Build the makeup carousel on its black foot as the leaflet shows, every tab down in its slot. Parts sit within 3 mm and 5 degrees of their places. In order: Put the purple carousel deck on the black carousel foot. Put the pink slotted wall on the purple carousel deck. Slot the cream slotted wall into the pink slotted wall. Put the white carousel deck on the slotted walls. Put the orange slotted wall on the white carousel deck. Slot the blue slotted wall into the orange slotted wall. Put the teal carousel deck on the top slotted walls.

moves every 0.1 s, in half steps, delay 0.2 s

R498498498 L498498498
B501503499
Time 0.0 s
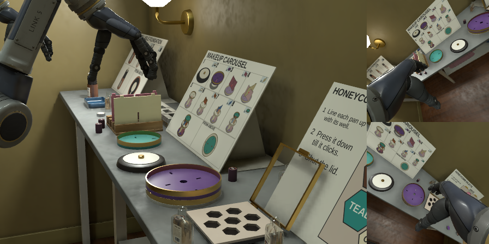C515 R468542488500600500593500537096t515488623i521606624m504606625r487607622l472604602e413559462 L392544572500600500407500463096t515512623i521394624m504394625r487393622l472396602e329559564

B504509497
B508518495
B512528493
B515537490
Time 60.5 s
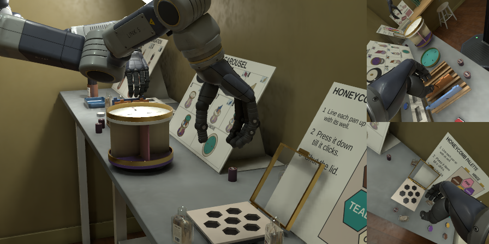C515 R515562443483598494591518536040t515519624i521574625m504574626r487575622l472577610e458533490 L456582642500600500476500597016t515469624i521438625m504438625r487437622l473435609e378543659

hold
hold
hold
hold
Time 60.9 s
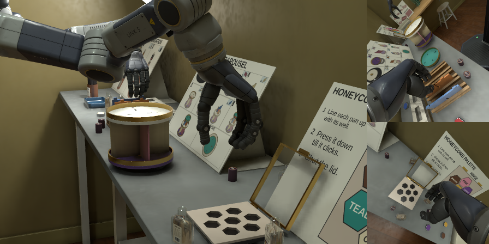C515 R515562442484598493591517536040t515519624i521574625m504574626r487575622l472577610e458533489 L456582643501600500476500597016t515469624i521438625m504438625r487437622l473435609e378543659

L498498498
R498500502
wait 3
L498514500
L498528500
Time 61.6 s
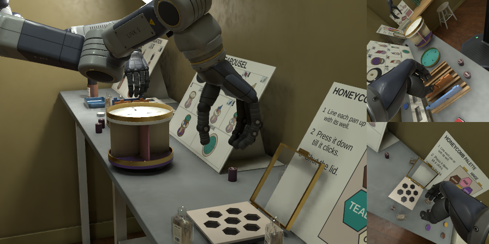C515 R515562442484598493592517536040t515519624i521574625m504574626r487575622l472577610e458533489 L456582643501600500476500597016t515469624i521438625m504438625r487437622l473435609e378543659

L498532498e502508496
L498532500
L498530500
L498526498
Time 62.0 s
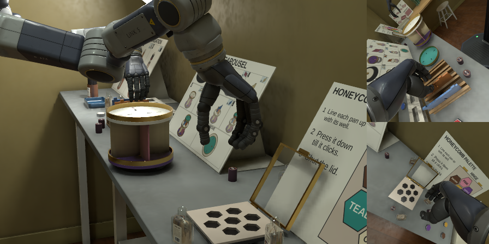C515 R515562442484598493592517536040t515519624i521574625m504574626r487575622l472577610e458533489 L456587642500600500476500597016t515469624i521438625m504438625r487437622l473435609e378545658

L498516500
hold
hold
hold
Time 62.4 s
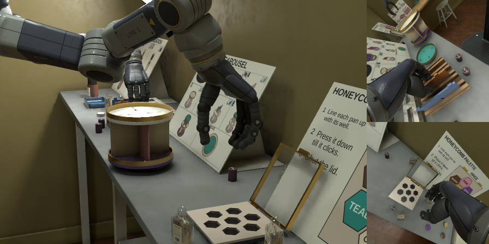C515 R515562442484598493592517536040t515519624i521574625m504574626r487575622l472577610e458533489 L456593643501600500476500597016t515469624i521438625m504438625r487437622l473435609e378547657

Lt501489499i501504500m500506500r500503500l500498500
hold
Lt501490499i500505500m500506499
L498498498t501491498i500506499m500506498
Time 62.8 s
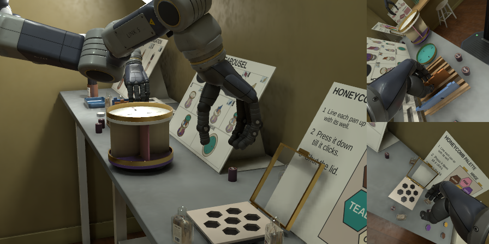C515 R515562442484598493592517536040t515519624i521574625m504574626r487575622l472577610e458533489 L456593643501600500476500597013t515467624i521438625m504439626r487438622l473434609e378547657

Lt501490497i499507498
Lt501488496i500508497m501505498
Lt501486495i499509497m501507497
Lt500486495m501508497
